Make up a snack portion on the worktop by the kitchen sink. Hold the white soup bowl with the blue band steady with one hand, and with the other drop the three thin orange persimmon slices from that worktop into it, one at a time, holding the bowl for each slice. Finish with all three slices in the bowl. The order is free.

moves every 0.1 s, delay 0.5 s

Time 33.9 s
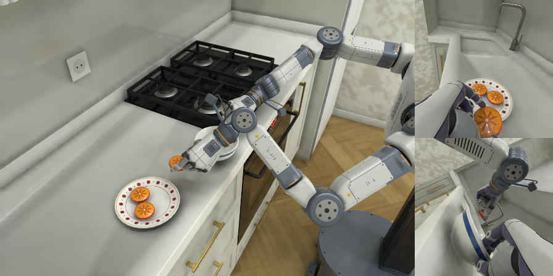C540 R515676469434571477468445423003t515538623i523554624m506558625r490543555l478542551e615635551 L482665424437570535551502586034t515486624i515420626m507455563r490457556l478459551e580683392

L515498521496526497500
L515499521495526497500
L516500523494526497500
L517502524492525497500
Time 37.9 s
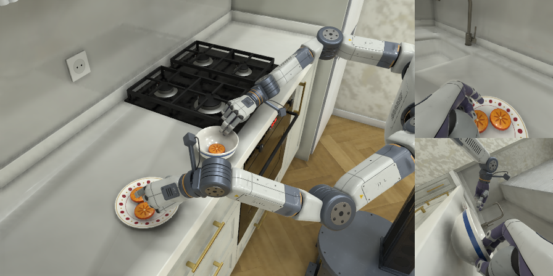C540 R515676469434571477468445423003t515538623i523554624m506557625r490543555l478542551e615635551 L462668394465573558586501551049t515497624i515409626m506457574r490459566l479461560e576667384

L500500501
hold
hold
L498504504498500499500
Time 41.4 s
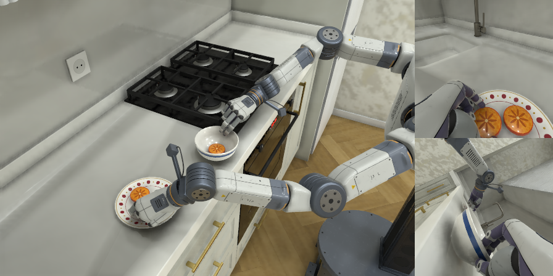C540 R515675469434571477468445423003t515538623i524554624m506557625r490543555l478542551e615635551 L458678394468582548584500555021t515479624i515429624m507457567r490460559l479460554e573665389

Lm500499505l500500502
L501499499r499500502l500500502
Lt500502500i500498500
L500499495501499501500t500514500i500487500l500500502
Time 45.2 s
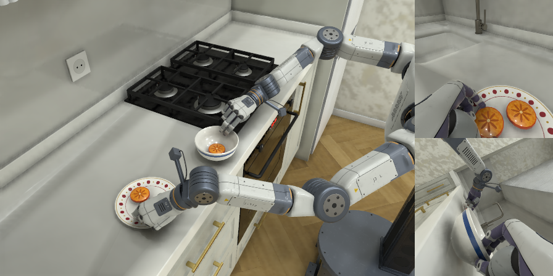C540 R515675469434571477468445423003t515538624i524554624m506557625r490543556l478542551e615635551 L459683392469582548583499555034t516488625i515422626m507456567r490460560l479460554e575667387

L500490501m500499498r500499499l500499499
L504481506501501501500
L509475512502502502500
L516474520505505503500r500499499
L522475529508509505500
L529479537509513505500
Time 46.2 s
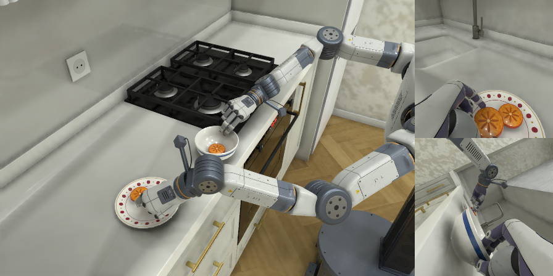C540 R515675469434571477468445423003t515538624i524554624m506557625r490543556l478542551e615635551 L466671400469577555587500550035t515488625i515422625m507455563r490458556l478459551e577670384

L536495551496520499500
L535497552492519498500
L535500552489518498500
L534505549487516499500
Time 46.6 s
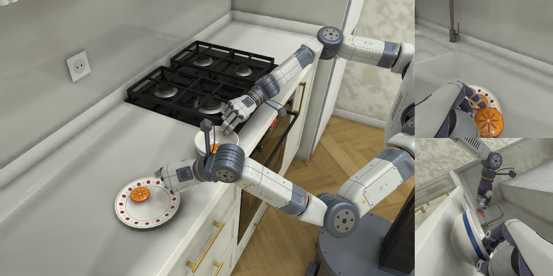C540 R515675469434571477468445423003t515538624i524554624m506557625r490543556l478542551e615635551 L478665416477571567595501531035t515488625i515422625m507455563r490458556l478459551e582677381

L531509544486514500500
L524515535489510500500
L517521524493506500500
L510523513
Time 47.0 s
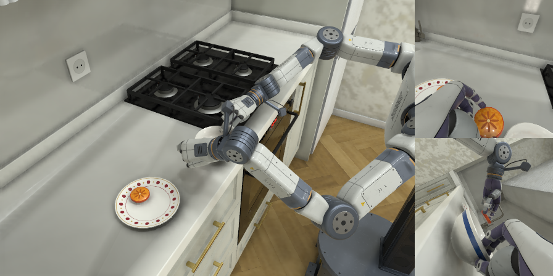C540 R515675469434571477468445423003t515538624i524554624m506557625r490543556l478542551e615635551 L494663437496576565600501506035t515488625i515422625m507455563r490458556l478459551e581679384

L504518506499501500500t502489499i501510499
Rt503506498 L501511502t501495500i500504500
L500505500t500501500i500499500
Lt499503500i500498500
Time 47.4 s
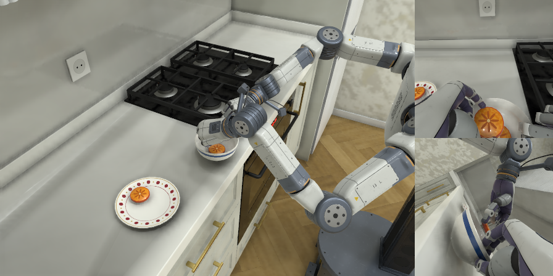C540 R515675469434571477468445423003t515538624i524554624m506557625r490543556l478542551e615635551 L506668453506586551599500488035t515488625i515422625m507455563r490458556l478459551e580680388

Lt499505500i500496500
Lt500508500i500490500m500501504r500502502l500501502
Lt500505500i500492500m500501506r500502506l500501503
Lt500502500l501503504
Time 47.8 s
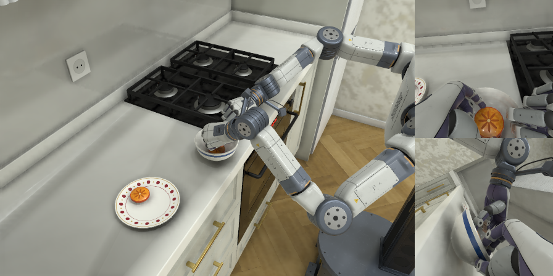C540 R515675469434571477468445423003t515538624i524554624m506557625r490543556l478542551e615635551 L508675456506587549599500487035t516488625i515421626m507455563r490458556l478459551e582683388

Lm500500506l501501505
L499494499m500500505r500500502
L498486499t500502500i500498500m500501505r500500502l500499503
L494480494502498500500r500500502l500500502
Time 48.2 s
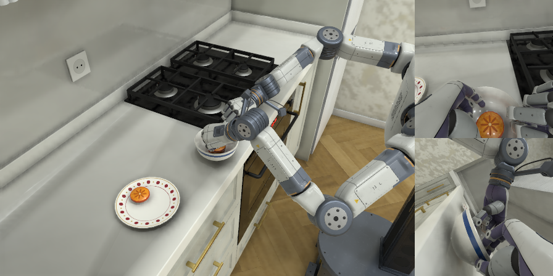C540 R515675469434571477468445423003t515538624i524554624m506557625r490543556l478542551e615635551 L508675456506587549599500487045t515495625i515414626m507456565r490459557l478459552e582683387

L488478487504496500500r500500502
L478480477508493500500r500500502
L470485469511489500500
L464492462513485501500
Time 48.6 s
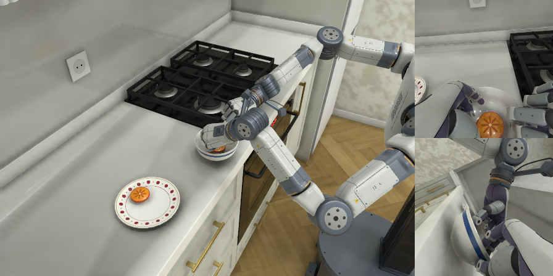C540 R515675469434571477468445423003t515538624i524554624m506557625r490543556l478542551e615635551 L507673456506587549599500487047t515495625i515412625m507456572r490460563l479461557e581681388

L461496459514481502500
L460500458512479502500
L459503458510478502500
L459504459506478502500
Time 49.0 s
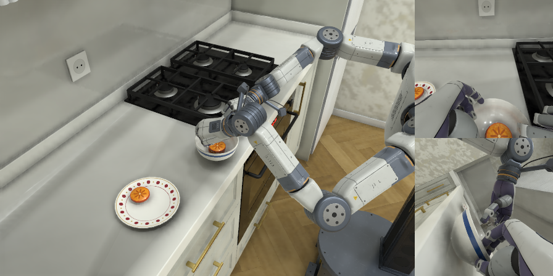C540 R515675469434571477468445423003t515538624i524554624m506557625r490543556l478542551e615635551 L499664447501581558600501497049t515497625i515410625m507457574r490460565l478461559e579678387

L459505460502477501500
L460507461499478499500
L461509463497480497500
L466511468495483496500
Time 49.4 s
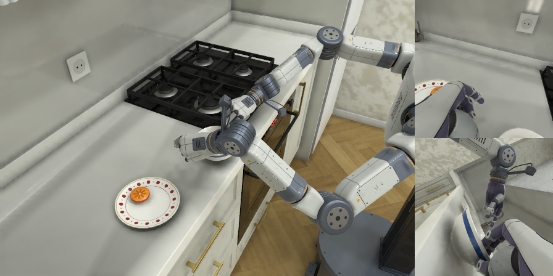C540 R515675469434571477468445423003t515538624i524554624m506557625r490543556l478542551e615635551 L484663433484571569598501521049t515497625i515410625m507457574r490460566l478461559e580678386

L471512474495486496500
L479515481495490497500
L486517488496493497500
L492513494497495498500
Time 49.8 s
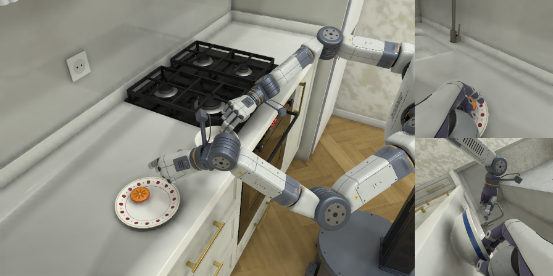C540 R515675469434571477468445423003t515538624i524554624m506557625r490543556l478542551e615635551 L464666414463570561585499552049t515497625i515410625m507457574r490460566l478461559e576673390

hold
hold
hold
L497504503498500499500
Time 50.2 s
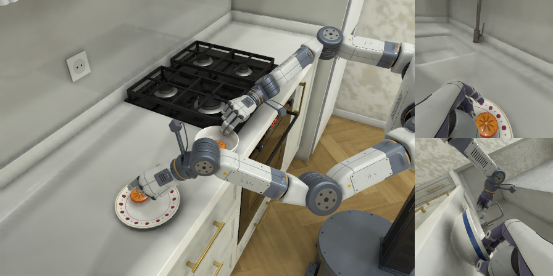C540 R515675469434571477468445423003t515538624i524554624m506557625r490543556l478542551e615635551 L455671405458575552577499564049t515497625i515410625m507457574r490460566l478461559e571667395

L494508506497500497500
L494511507496500496500
L496512505495500496500
L498513502496500497500
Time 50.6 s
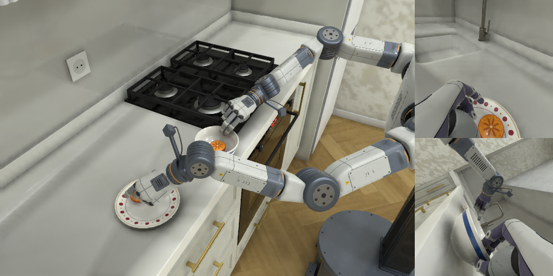C540 R515675469434571477468445423003t515538624i524554624m506557625r490543556l478542551e615635551 L454673404458576549575499566049t515497625i515410625m507457574r490460566l478461559e571666396

L499512502498500498500
L499511501
L499509500
L500507499
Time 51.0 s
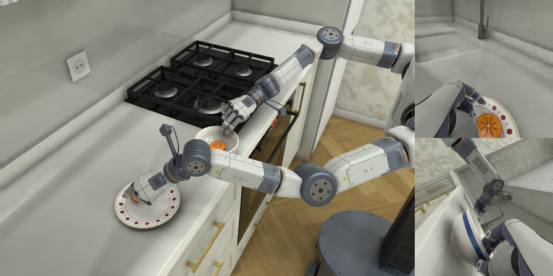C540 R515675469434571477468445423003t516538624i524554624m506557625r490543556l478542551e615635551 L452677406461580546575499566049t515497625i515410625m507457574r490460566l478461559e569663400

Rt501505499i499498500 L500505500
hold
L500501500
hold
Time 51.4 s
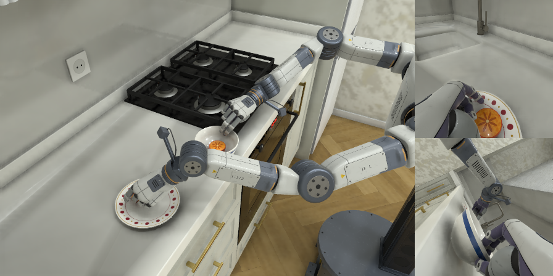C540 R515675469434571477468445423003t516538624i524554624m506557625r490543556l478542551e615635551 L452682407463582544575499566049t515497625i515410625m507457574r490460566l478461559e569664401

Lt500490500i500512500
hold
Lt500502500i500511500
Lt500501500i500499500
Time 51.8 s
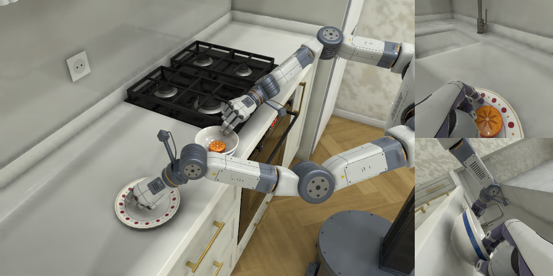C540 R515675469434571477468445423003t515538624i523554625m506557625r490543556l478542551e615635551 L452683407463582544575499566049t515497625i515410625m507457574r490460566l478461559e569665401

Lt500498500i500502500m500500498r500500498l500500498
Lt500490500i500505500m500500497r500500497l501500497
Lt500488499i500510499m500500497
Lt500489499i501510499m500500497r500500497l501499498
Lt500488498i501511498m500500497r500500497l501499498
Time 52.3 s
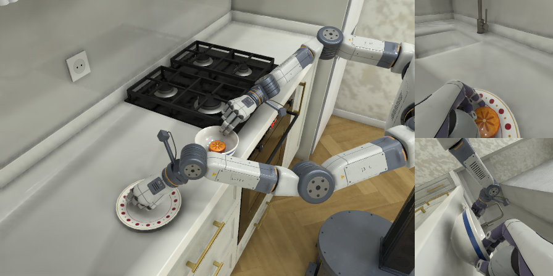C540 R515675469434571477468445423003t515538624i523554625m506557625r490543556l478542551e615635551 L452683407463582544575499566041t515495625i515420626m507457574r490460566l478461559e569665401

Lt500488498i501512498m500500497l500500498
Lm500500497r500500497l500500498
Lt499488499m500500497l500500498
Lm500500497r500499497l500499498
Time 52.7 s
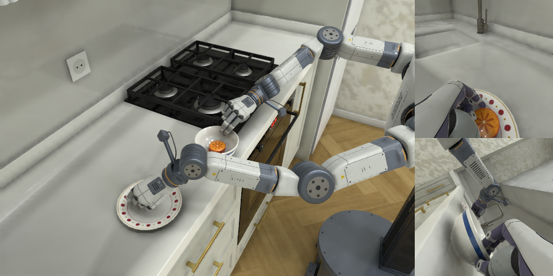C540 R515675469434571477468445423003t515538624i523554625m506557625r490543556l478542551e615635551 L452683407463582544575499566034t516488625i516422626m507457570r490460562l479460556e569665401

L500497500
L501491500m500499498l500499498
L504483503500501501500t500488499m500499498r499499499
L508477507501502502500
L515475513504506503500e507509485
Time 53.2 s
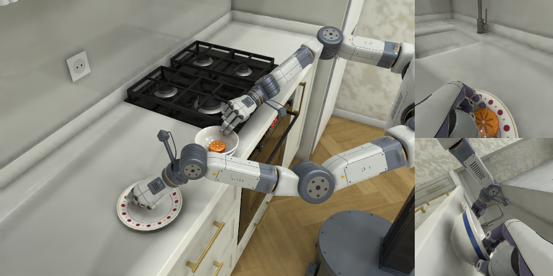C540 R515675469434571477468445423003t515538624i523554625m506557625r490543556l478542551e615635551 L452683407463582544575499566033t516487624i516423625m507457565r491459558l479460553e569665401

L523475520507510505500t502488499m500499499r500498499l500499500e512517479
L531477526508514506500
L538481532509518506500
L541485535507521505500
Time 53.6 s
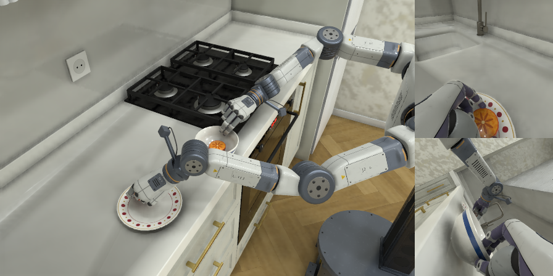C540 R515675469434571477468445423003t515538624i523554625m506557625r490543556l478542551e615635551 L453677408462581544576499565033t515487624i516423625m507456563r490458557l478459551e569665399

L542489537505522503500
L542491538501523500500
L542494539497523499500
L542496541493523498500
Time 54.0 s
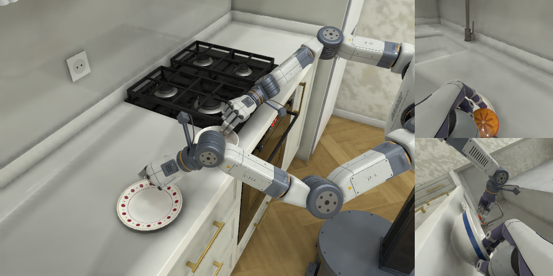C540 R515675469434571477468445423003t515538624i523554625m506557625r490543556l478542551e615635551 L468667421467572561588500547033t516487624i516423625m507455562r490457556l478458551e575673391

L542500541489522498500
L541503540487520499500
L537509536486517499500
L530514529488512499500
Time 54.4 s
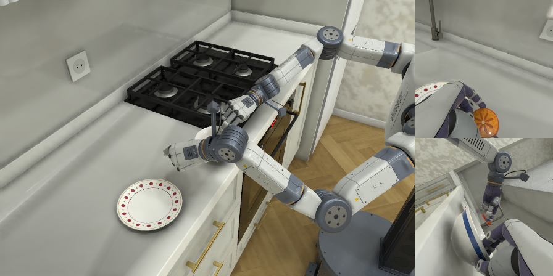C540 R515675469434571477468445423003t515538624i523554625m506557625r490543556l478542551e615635551 L484663435484572568598501522033t516487624i516423625m507455562r490457556l478458551e580679387

L521519521492508500500
L512521512496504500500
L505519505
Rt501506498m500497499 L501512501t500494500i500506500
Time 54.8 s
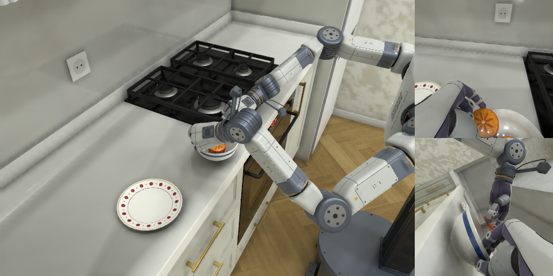C540 R515675469434571477468445423003t515538624i523554625m506557625r490543556l478542551e615635551 L501665450502583556600501495033t516487624i516423625m507455562r490457556l478458551e579679388

Lt500501500i500501500
Lt500502500i500498500
L500500500t500504500i500496500
Lt500508500i500489500m500501503r500501502l500501501
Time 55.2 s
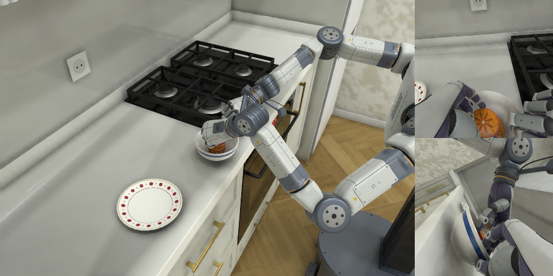C540 R515675469434571477468445423003t515538624i523554625m506557625r490543556l478542551e615635551 L508674456506587549599500487033t516487624i516423625m507455562r490457556l478458551e581682388

Lt500506500m500501506r500500504l501502505
Lt499504500i500494500m500500507r500501504l500501503
Lt499500500m500500506r500503504l501502505
L499496499m500500505r500503504l500501504
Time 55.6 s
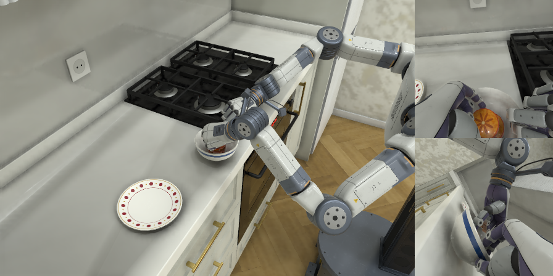C540 R515675469434571477468445423003t515538624i523554625m506557625r490543556l478542551e615635551 L508674456506587549599500487037t516489624i515421625m507455562r490457556l478458551e581683388

L499487499m500501504r500501504
L495480494502498501500t500502500i500498500r500499503
L489477487507494502500r500500502l501500501
L483480477511489503500m500500501r500500502l501500501
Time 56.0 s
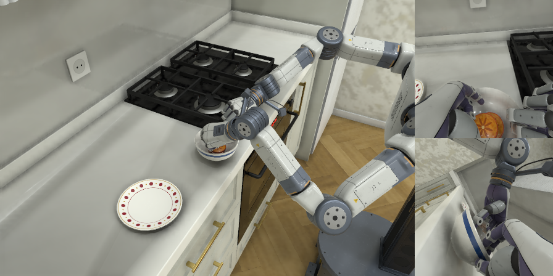C540 R515675469434571477468445423003t515538624i523554625m506557625r490543556l478542551e615635551 L508674456506587549599500487047t515495624i515412626m507456570r490459561l479460556e581683388

L477486470513484505500
L473493466512480508500
L471497464511478509500
L471500464508476510500t500489500i500511500
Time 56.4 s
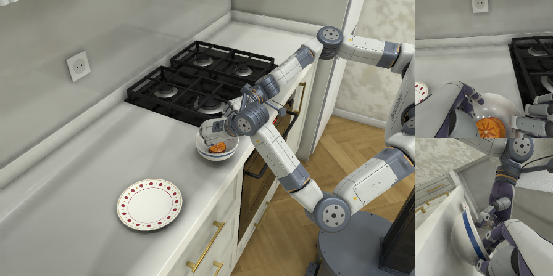C540 R515675469434571477468445423003t515538624i523554625m506557625r490543556l478542551e615635551 L505667453503585553600502491048t515496625i515410626m507457573r490459565l478461558e580680388

L471502465505474509500
L471504466502474508500t500489500i500511500
L470505467498474506500t500499500i500501500e498503507
L471507469496476504500t500495499i500506499m500500498r500500499l500500499e494499510
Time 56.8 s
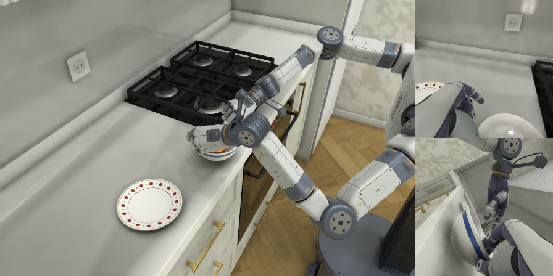C540 R515675469434571477468445423003t515538624i523554625m506557625r490543556l478542551e615635551 L494663440480574564598511518049t515497624i515410626m507456574r490460566l479461559e584684384

L474508473495479501500t500498500i500503500m499500500r499500500l500501500e491496512
L478511478494482499500t500497500r500500501
L483513485495486499500t500497500i500504500m500500501r500500501
L489512491496491499500t500499500i500499500
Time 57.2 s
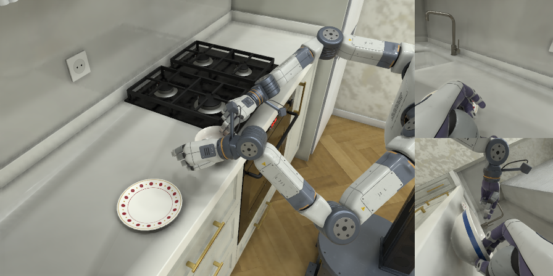C540 R515675469434571477468445423003t515538624i523554625m506557625r490543556l478542551e615635551 L480664425450568554583520552032t515486625i515421626m507456574r490460566l479461559e586687385

Li500499500
hold
hold
Rt501504498m500498499 L505506500500501500500
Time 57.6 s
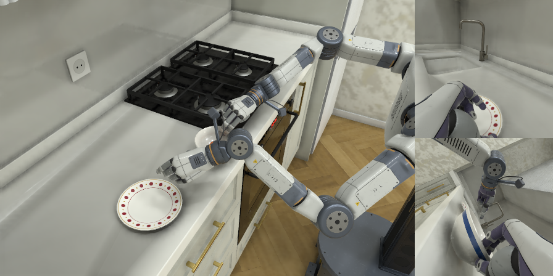C540 R515675469434571477468445423003t515538624i523554625m506557625r490543556l478542551e615635551 L470669414438571533566524571026t515482624i515426625m506457574r490460566l479461559e583686390

R500499500t500501500i500499500m500499500 L509511499500502500500
R501493502t500499500i500501500m500501500 L511516498500503500500
R503485506t500497500i500503500m500503500 L509518498500504500500
R506477511t500495500i500506500m500505500 L507518499
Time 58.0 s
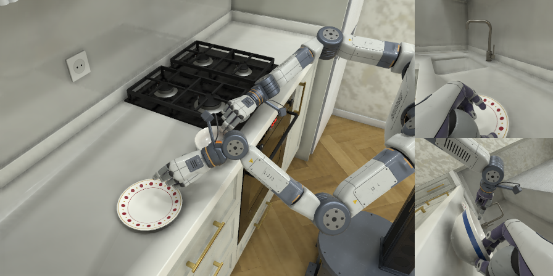C540 R515675469434571477468445423003t515538624i523554625m506557625r490543556l478542551e615635551 L469669414438572531565525572027t515482624i515424626m506456574r490460566l479461559e582686391

R510472517500500501500t500483500i500518500m500517499r500498504l500500503 L504517500
R516470523t500483501i500520500m500516500r500500504l500499503 L502514500
R521470530499500501500i500515500r500498506l501498506 L500511500
R527472535499500501500i500506500r500500504l500499503 L498506498
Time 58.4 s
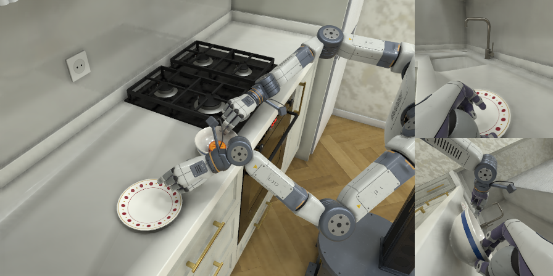C540 R515673470434571477468445423006t515536624i523555625m507559625r490543556l478542551e615632552 L473675413439572534568525569027t515482624i515424626m506456574r490460566l479461559e587690387

R532477538499500502500l500500503 L496502496
R535482539r500500502l500500502 L493500493
R537487540500499501500 L490500490
R537489539500499501500 L487499487
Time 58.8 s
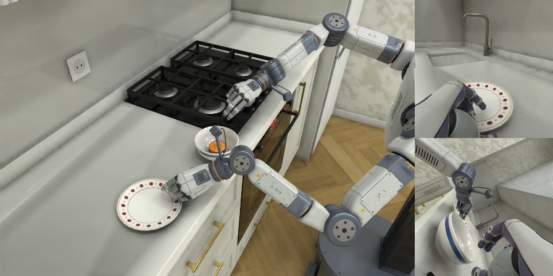C540 R521660479433570477469444423040t515520625i523575625m507575625r490542561l478540555e621623562 L474682413439572534568525568027t515482624i515424626m506456574r490460566l479461559e590693386

R538492539499500501500r500499501l501500501 L485500484
R537494539499500501500 L482500482
R537496538499500501500r500499501 L480500480e490486499
R533497533l500499501 L477500477t500498500
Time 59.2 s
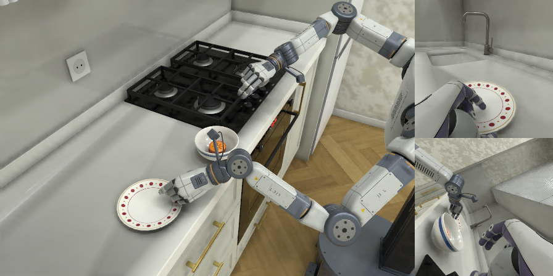C540 R536652496431568476470443423043t515518625i523576625m507576625r490541564l478540558e635619580 L471682410439572535568525568028t515483624i515424626m506456574r490460566l479461559e589692386

R528498528500499500500r500500501 L475500474
R522498523500499500500 L474500473
R516500518500500500500 L475500474t500498500
R509501510 L477500477
